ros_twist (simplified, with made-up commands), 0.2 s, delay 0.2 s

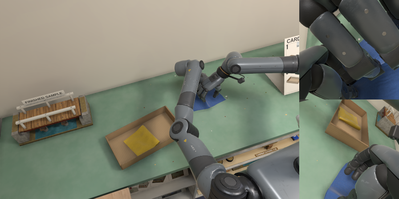R 571 -49 85, 0 0 -100, 11 99 0, 43, tips 17 16 124, 26 76 125, 6 76 124, -15 77 121. L 668 -60 35, 7 -1 -100, 10 99 0, 0, tips 16 -35 125, 24 -51 125, 6 -52 126, -13 -48 121. Camera -50 464 1027, 60 -19 -77, -38 -92 -7

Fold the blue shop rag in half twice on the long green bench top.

right_twist: {linear: {x: 0.000, y: 0.000, z: 0.000}, angular: {x: 0.00, y: 0.00, z: 0.00}}
right_gripper: {position: 0.043}
right_thumb: {thumb_x: 0.000, thumb_y: 0.000, thumb_z: 0.000}
right_index: {index_x: 0.000, index_y: 0.000, index_z: 0.000}
right_middle: {middle_x: 0.000, middle_y: 0.000, middle_z: 0.000}
right_ring: {ring_x: 0.000, ring_y: 0.000, ring_z: 0.000}
left_twist: {linear: {x: -0.005, y: 0.001, z: 0.012}, angular: {x: 0.00, y: -0.06, z: 0.00}}
left_gripper: {position: 0.000}
left_thumb: {thumb_x: 0.000, thumb_y: 0.000, thumb_z: 0.000}
left_index: {index_x: 0.000, index_y: 0.000, index_z: 0.000}
left_middle: {middle_x: 0.000, middle_y: 0.000, middle_z: 0.000}
left_ring: {ring_x: 0.000, ring_y: 0.000, ring_z: 0.000}
